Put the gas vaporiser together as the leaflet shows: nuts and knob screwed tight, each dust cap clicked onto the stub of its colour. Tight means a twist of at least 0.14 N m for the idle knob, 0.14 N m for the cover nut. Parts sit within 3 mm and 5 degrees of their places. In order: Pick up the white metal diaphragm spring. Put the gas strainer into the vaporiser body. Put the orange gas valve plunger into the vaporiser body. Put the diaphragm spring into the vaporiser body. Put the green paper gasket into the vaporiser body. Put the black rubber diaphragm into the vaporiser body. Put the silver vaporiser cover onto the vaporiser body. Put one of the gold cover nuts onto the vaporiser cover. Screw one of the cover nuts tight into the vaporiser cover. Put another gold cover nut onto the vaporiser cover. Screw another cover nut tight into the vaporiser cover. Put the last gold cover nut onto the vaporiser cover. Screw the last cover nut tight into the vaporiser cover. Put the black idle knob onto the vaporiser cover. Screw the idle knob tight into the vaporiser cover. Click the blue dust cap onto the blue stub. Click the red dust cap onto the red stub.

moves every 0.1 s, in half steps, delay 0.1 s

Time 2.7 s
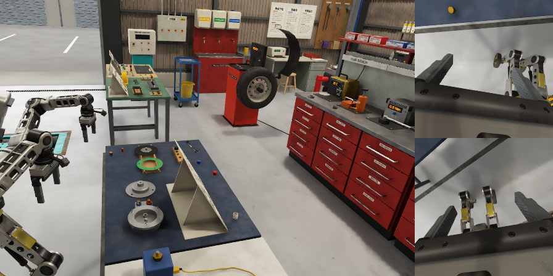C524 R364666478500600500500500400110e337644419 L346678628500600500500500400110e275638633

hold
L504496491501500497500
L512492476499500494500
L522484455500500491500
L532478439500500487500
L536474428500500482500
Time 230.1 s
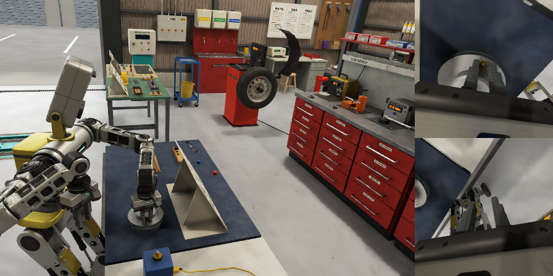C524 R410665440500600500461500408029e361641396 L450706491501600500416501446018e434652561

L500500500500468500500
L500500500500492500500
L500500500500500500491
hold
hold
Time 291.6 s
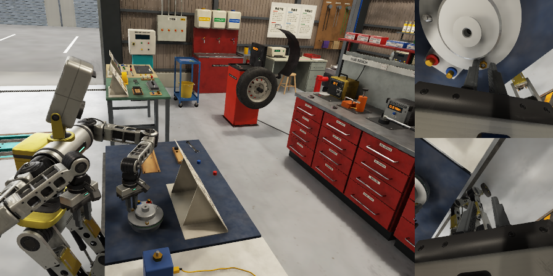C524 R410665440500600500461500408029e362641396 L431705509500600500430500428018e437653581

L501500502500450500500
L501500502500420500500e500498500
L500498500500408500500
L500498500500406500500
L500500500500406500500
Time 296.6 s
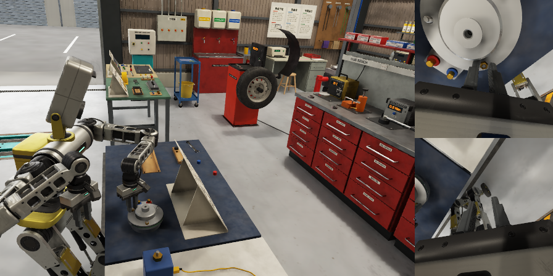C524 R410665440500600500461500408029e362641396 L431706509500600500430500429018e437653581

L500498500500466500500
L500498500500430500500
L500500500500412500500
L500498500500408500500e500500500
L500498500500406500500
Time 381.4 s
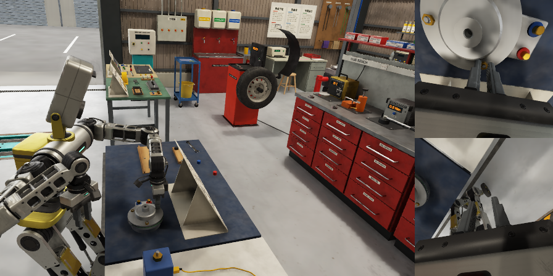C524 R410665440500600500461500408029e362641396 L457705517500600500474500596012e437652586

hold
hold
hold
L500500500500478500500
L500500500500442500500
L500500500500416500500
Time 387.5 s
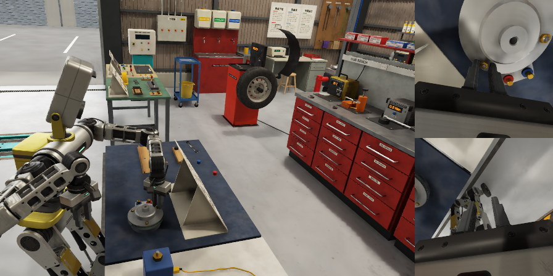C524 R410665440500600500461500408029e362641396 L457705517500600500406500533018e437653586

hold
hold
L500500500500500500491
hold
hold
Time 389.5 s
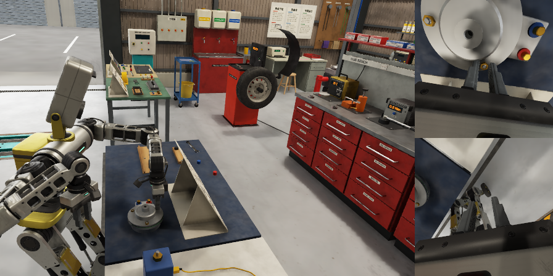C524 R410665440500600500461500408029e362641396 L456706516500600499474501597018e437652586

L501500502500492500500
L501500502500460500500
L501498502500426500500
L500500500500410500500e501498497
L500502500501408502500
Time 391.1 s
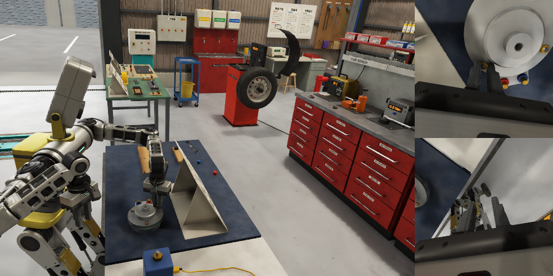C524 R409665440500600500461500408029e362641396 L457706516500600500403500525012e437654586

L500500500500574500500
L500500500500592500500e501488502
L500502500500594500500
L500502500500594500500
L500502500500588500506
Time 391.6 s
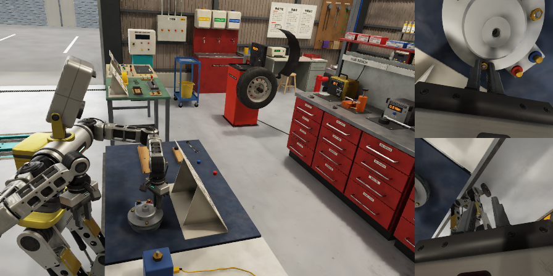C524 R410665440500600500461500408029e362641396 L457706516500600500436500577012e437652586

L500502500500556500500
L500500500498514501500
L500500500500464500500
L501500502500426500500
L500500500500408500500e500502500
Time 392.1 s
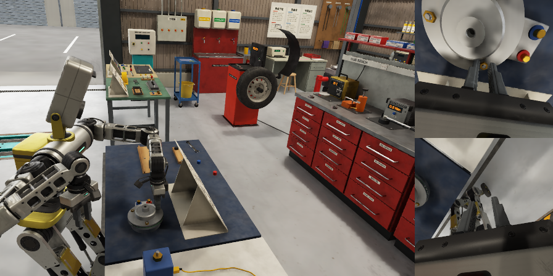C524 R410665440500600500461500408029e362641396 L457706517500600500463500593018e437652586

L500498500500406500500
L500498500500406500500
L500500500500412500500
L500500500500444500500
hold
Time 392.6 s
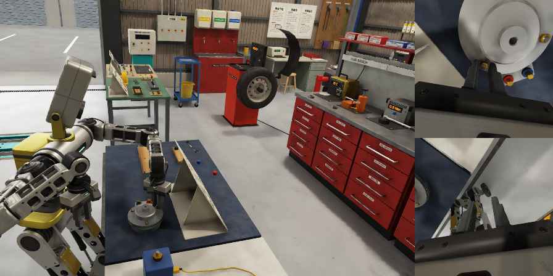C524 R410665440500600500461500408029e362641396 L457706517500600500406500534018e437654586

hold
L500500500502500499491
hold
hold
hold
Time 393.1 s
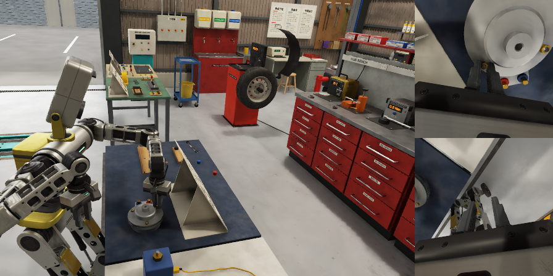C524 R410665440500600500461500408029e362641396 L457706517500600500403500525012e437654586

L500500500498508501500
L500502500498540501500e501492502
L501502502500574500500
L501502502500590500500
L501504502500592500500
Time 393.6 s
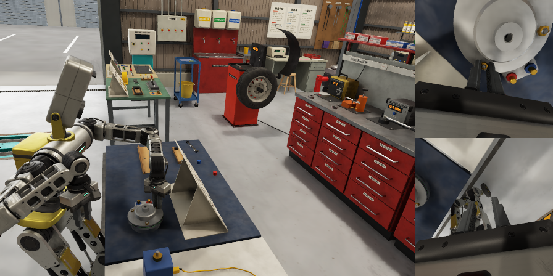C524 R409665440500600500461500408029e362641396 L457706517500600500419500558012e437653586

L501504502500594500500
L501502502502588499514
L501502502502554499506
L500502500500514500500
L499500498500464500500e500498500
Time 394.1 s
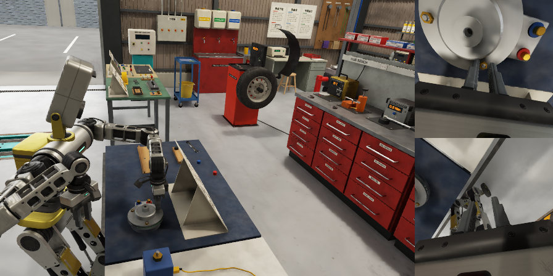C524 R410665440500600500461500408029e362641396 L457706517500600500473500596018e437652586

L499500498500426500500
L500500500500410500500
L501500502500406500500e499504503
L500500500500406500500
L499500498500412500500
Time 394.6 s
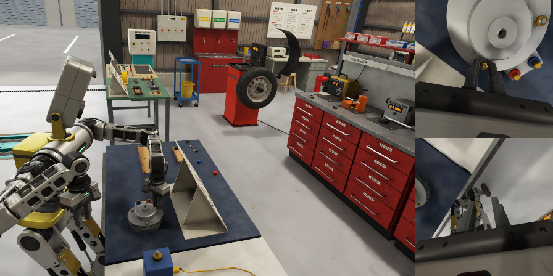C524 R410665440500600500461500408029e362641396 L457706517500600500417500556018e437653586

L499500498500444500500
hold
hold
L500500500500500500491
hold
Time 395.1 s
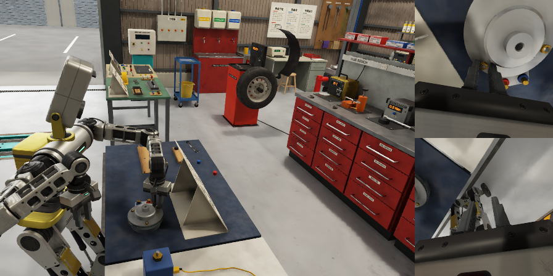C524 R410665440500600500461500408029e362641396 L457706517500600500403500525018e437654586

hold
hold
L500500500500508500500
L500500500500540500500
L500500500500574500500e501490502
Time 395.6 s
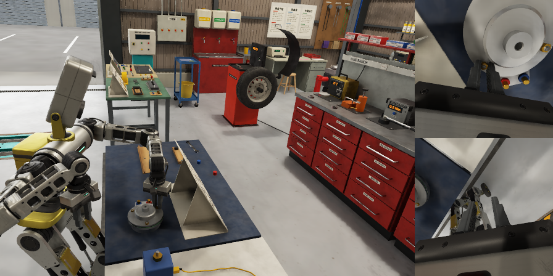C524 R410665440500600500461500408029e362641396 L457706517500600500405500531012e437654586

L500500500500590500500
L500498500500592500500
L500498500500594500500
L501498502500588500500
L501498502500556500500
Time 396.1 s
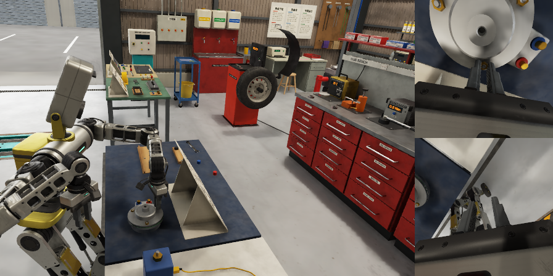C524 R410665440500600500461500408029e362641396 L457706517500600500458500591012e437653586

hold
hold
hold
L500498500500500500506
hold
hold
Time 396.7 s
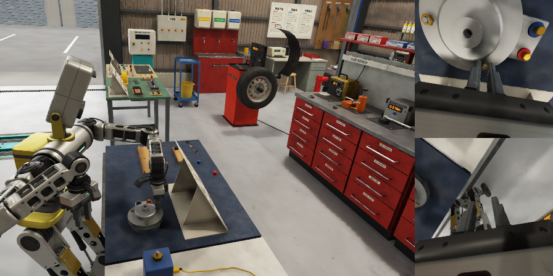C524 R410665440500600500461500408029e362641396 L457706517500600500474500597012e437652586

L500500500
L500500500500478500500
L500500500500442500500e500498500
L498500501500416500500
L498500501500408500500
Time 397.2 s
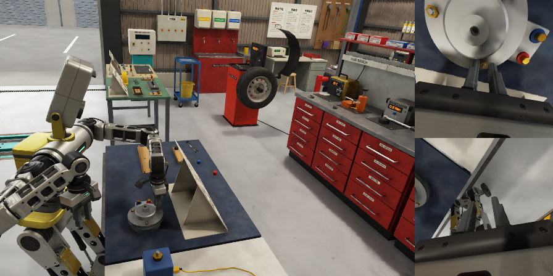C524 R410665440500600500461500408029e362641396 L457706517500600500455500590018e437652586

L500500500500406500500
L502500499500406500500e501500497
L500500500500426500500
L500500500500464500500
hold
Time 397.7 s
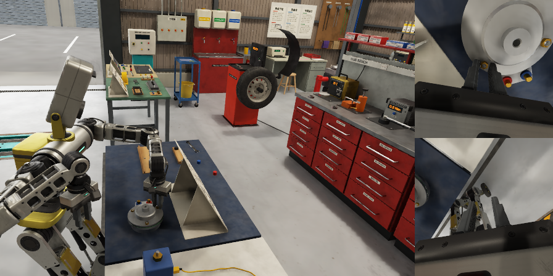C524 R409665440500600500461500408029e362641396 L457706517500600500404500529018e437653586

hold
L500500500500500500491
hold
L500500500
hold
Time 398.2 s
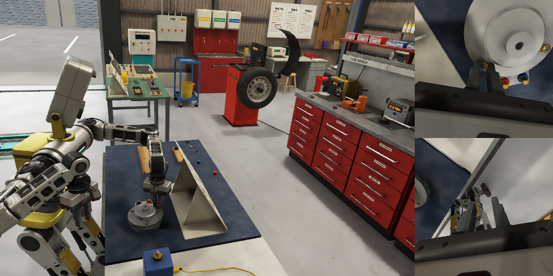C524 R410665440500600500461500408029e362641396 L457706517500600500403500525012e437653586

L500500500500522500500
L499500498500558500500
L499502498500584500500
L499502498500592500500
L499502498500594500500
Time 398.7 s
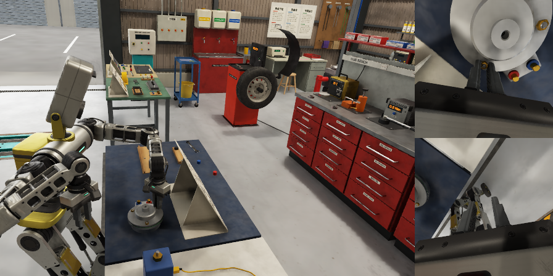C524 R410665440500600500461500408029e362641396 L457706517500600500424500565012e437653586

L499500498500594500500e502488499
L499500498500574500506
L499500498500536500500
L499500498500510500500
hold
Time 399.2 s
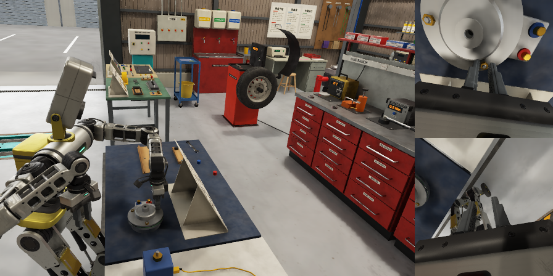C524 R409665440500600500461500408029e362641396 L457706516500600500474500596018e437651586

L501500502500478500500
L501500502500440500500
L500500500500416500500
L500500500500408500500
L500500500500406500500
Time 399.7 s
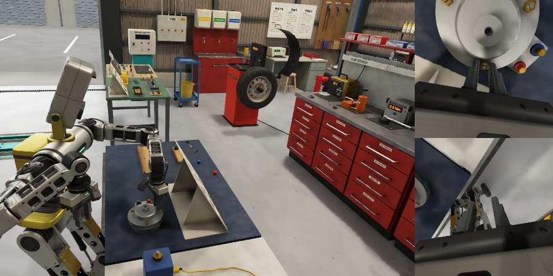C524 R410665440500600500461500408029e362641396 L457706516500600500434500575018e437652586

L501500502500406500500e500500500
L501500502500426500500
L500500500500464500500
hold
hold
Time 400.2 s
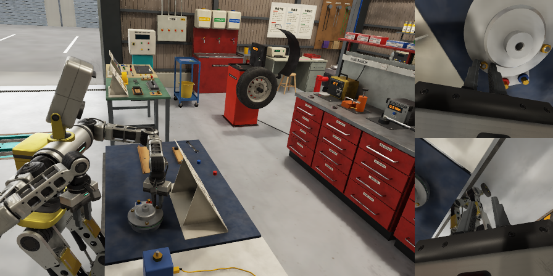C524 R410665440500600500461500408029e362641396 L457706517500600500403500525018e437653586

L500500500500500500491
hold
hold
hold
L500500500500522500500
L500500500500558500500
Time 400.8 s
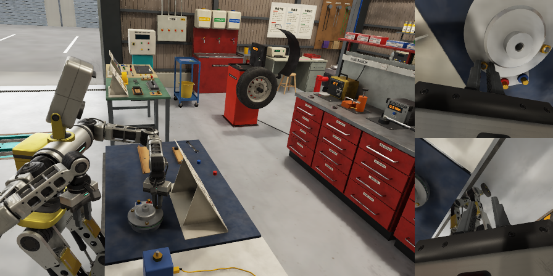C524 R410665440500600500461500408029e362641396 L457706517500600500403500525012e437653586

L500500500500584500500
L500500500500592500500
L502500499500594500500
L502498499500594500500e501490497
L502498499500574500514
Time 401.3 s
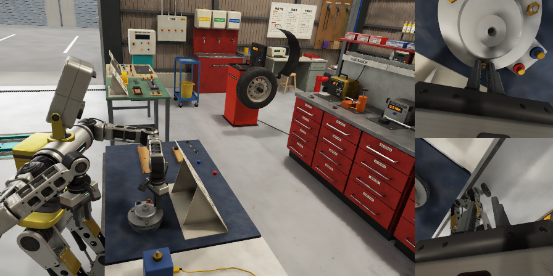C524 R410665440500600500461500408029e362641396 L457706517500600500443500582012e437653586

L502498499500536500506
hold
hold
L500500500499478498500
L500500500499442498500
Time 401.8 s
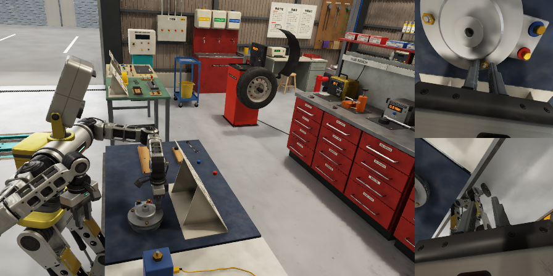C524 R410665440500600500461500408029e361641396 L457706516500600500474500596018e437652585

L500502500500416500500
L500502500501408502500e500500500
L500500500500406500500
L500498500500406500500
L500500500500426500500
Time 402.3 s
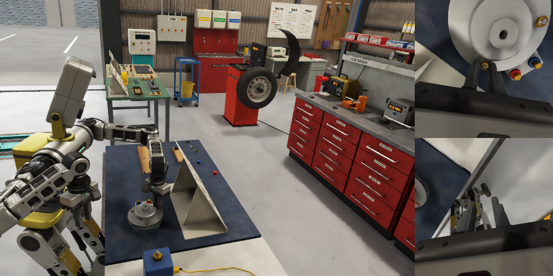C524 R410665440500600500461500408029e362641396 L457706516500600500417500556018e437652586

L500502500500464500500
hold
hold
L500500500500500500491
hold
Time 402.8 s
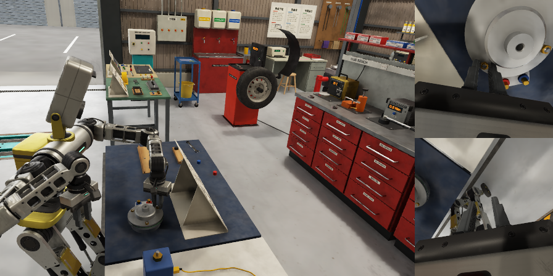C524 R410665440500600500461500408029e362641396 L457706516500600500403500525018e437653586

hold
hold
L500500500500522500500
L500500500500558500500
L500502500500584500500
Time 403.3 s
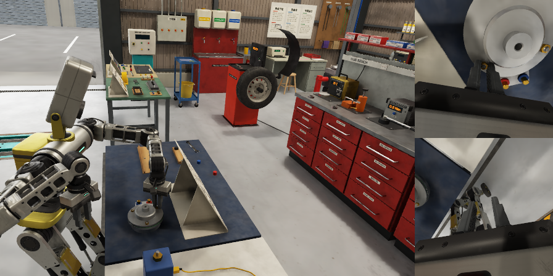C524 R409665440500600500461500408029e362641396 L457706516500600500405500531012e437653586

L500502500500594500500e501488502
L500502500500594500500
L501502502500594500500
L503502501500572500500
L503502501500536500500
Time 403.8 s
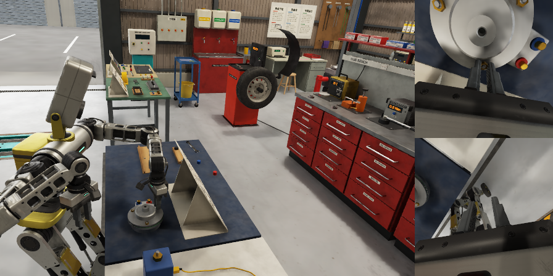C524 R409665440500600500461500408029e362641396 L457706516500600500459500591012e437652586

hold
hold
L502502499500498500506
hold
L500500500499492498500
